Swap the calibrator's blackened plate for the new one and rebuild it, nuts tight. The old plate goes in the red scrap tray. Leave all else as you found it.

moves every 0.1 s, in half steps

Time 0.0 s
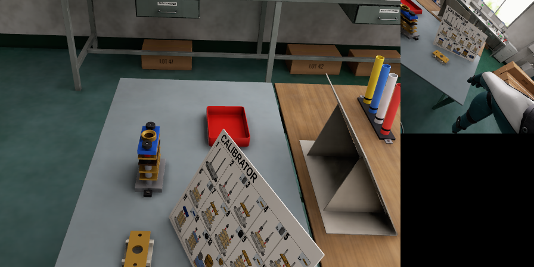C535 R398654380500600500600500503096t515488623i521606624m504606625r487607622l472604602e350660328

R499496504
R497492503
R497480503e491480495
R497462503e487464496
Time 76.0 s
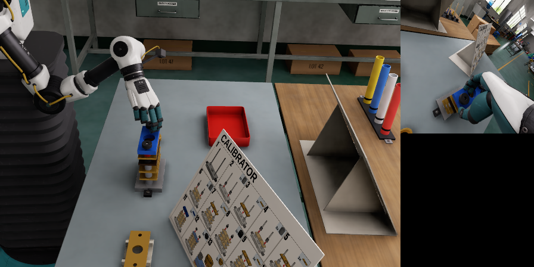C535 R469679515501600501548500412041t515519624i524576625m506575625r490540566l478539560e389674543

R499498503498566501500
R499498503498558501500
R499498503500542500500
R499496503500526500500
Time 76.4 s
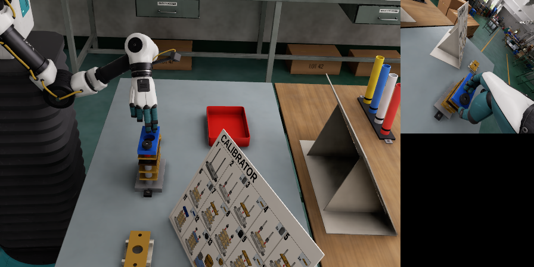C535 R469679515501600500515500401041t515519624i524576625m506575625r490540566l478539560e395670547

R498496501500512500500
hold
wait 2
R499498503500500500500t500504501i500496501m500495500
Ri500496501
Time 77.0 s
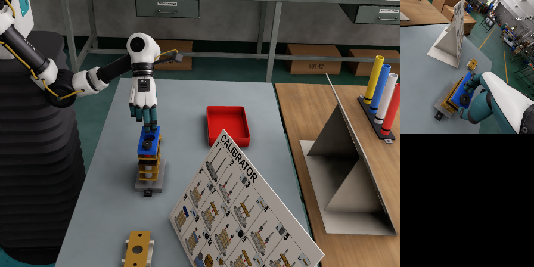C535 R469679515500600500511500401040t515519624i524575625m506574625r490540566l478539560e396670547

Rt500504500i500495500m500495500
Rt500505500i500493500m500495500
R496498502t500505500i500493500m500495500
Rt500504500i500493500m500495500
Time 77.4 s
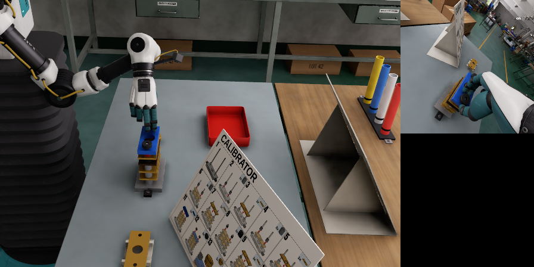C535 R469679515500600500511500401027t515525625i524567626m506567626r490540566l478539560e396670547

Rt500505500i500493500m500495500
Rt500500499m500495500
Rt500506499i499495499m500497499l501500499
Rt501517495i498491496m500493496r500500498l501501498
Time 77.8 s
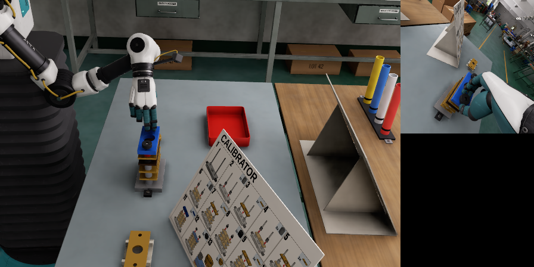C535 R469679515500600500511500401022t515526625i524563626m506563626r490540566l479539560e396670547

R499498503500498500500t503528491i497487495m499489494r500500497l501500497
R497496504500494500500t503529489i497485494m499488494l501500497
R496496502500486500500t504529490m499487495r500500497
R498496501500476500500r500500497l500500497
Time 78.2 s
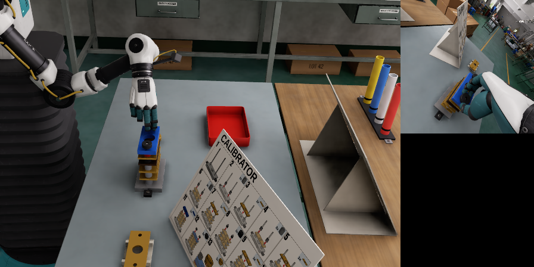C535 R469680515500600500518500402019t515529624i524563626m505563625r490540562l480539556e395670547

R498494501500468500500t503527490i498484495
R498494501500462500500r500500497l500500498
R498496501500458500500r500501497l500501498
R498496501500458500500
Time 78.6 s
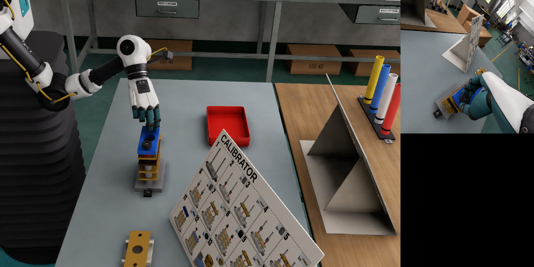C535 R469680515500600500542500409018t516528624i525562626m505562625r490540559l479540553e391672545

R498494501500458500500
R498494501499458498500r500501498l500501498
R498494501499458498500
R498494501500458500500
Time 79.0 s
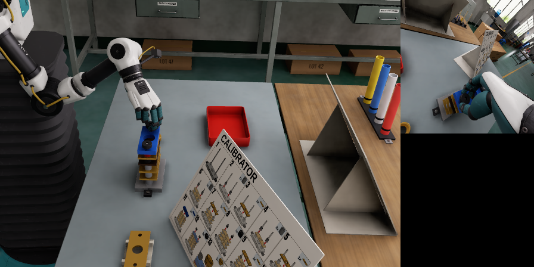C535 R469679515500600500566500425018t516528624i525562626m505562625r490541557l478541551e387675542

R498494501500460500500
R498494501500460500500t501528489i496485494r500502499l500501500
R498494501502458499500
R498494501500458500500
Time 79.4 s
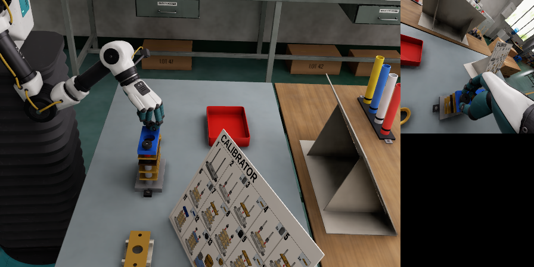C535 R469679515500600500584500446018t516529624i524562626m505562625r490543556l478542551e384676535

R498494501499458498500
R498494501499458498500
R498494501502458499500t500528489
R498494501500458500500
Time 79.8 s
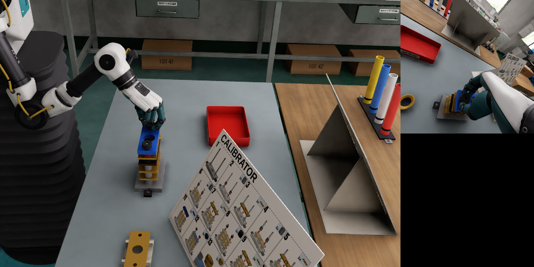C535 R469679515500600500595500469018t516529624i524562626m505562625r490543556l478542551e381677525

R498494501500460500500
R498494501500460500500
R498494501502458499500t499527490m501489495
R498494501502458499500
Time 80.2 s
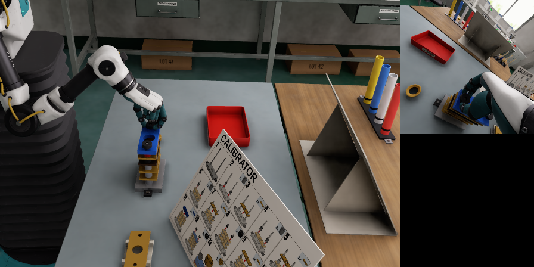C535 R469679515500600500600500500018t516529624i524562626m505562625r490543556l478542551e378675513

R498494501500458500500
R498494501500458500500
R498494501500458500500
R498494501500460500500
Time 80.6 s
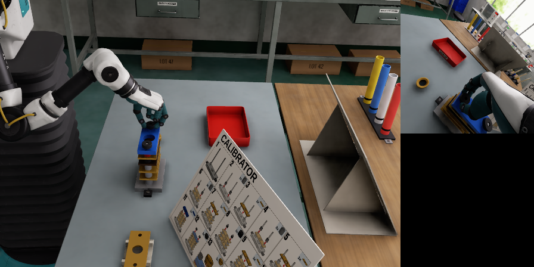C535 R469679515500600500596500528019t515529624i524563626m506563625r490543556l478542551e377671500

R498494501501458502500
R498494501501458502500
R498494501502458499500
R498492501502458499500
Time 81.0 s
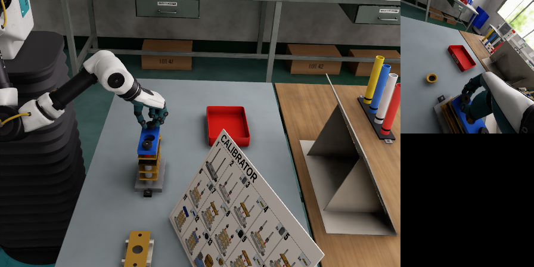C535 R469679515500600500584500554019t514529624i524562626m506563625r490543556l478542551e378665490

R498492501500458500500
R500494500500460500500
R500494500500458500500
R500494500500458500500
